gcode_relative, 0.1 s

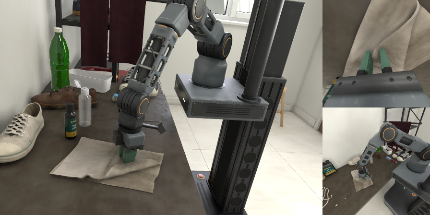R 398 364 20, 3 -6 -100, -40 92 -6, 21. Camera 427 1039 498, -16 -90 -41, -99 12 12

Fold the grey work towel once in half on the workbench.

G91 G1 X-0.4 Y1.2 Z0.9 A0.0 B0.0 C0.0 S20.8
